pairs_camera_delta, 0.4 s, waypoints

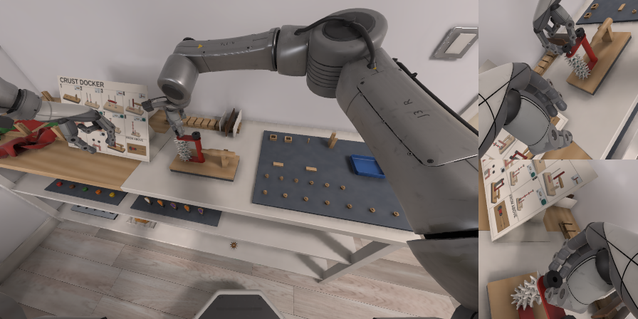R -213 -104 605, 1 69 72, -55 -60 58, 22, tips 15 31 134, 26 70 135, 7 69 136, -11 46 60. L -403 -43 496, 0 70 72, -63 56 -54, 30, tips 15 -28 135, 26 -74 136, 7 -74 135, -11 -44 71. Base. Head 0 46. Camera 531, 0 -70 -72

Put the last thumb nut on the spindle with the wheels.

R: position x=-1 y=+2 z=+1 rotation rx=-0.3 ry=-0.1 rz=+0.4 grip=-15 thumb thumb_x=+0 thumb_y=+12 thumb_z=-3 index index_x=-1 index_y=-5 index_z=-1 middle middle_x=-1 middle_y=-6 middle_z=-3 ring ring_x=+0 ring_y=-1 ring_z=+1 | L: position x=+0 y=+0 z=+0 grip=-1 thumb thumb_x=+0 thumb_y=+0 thumb_z=+0 ring ring_x=+0 ring_y=+0 ring_z=+0 | base forward=+0 left=+0 turn_left=+0.0 | head pan=+0.1 tilt=+0.0
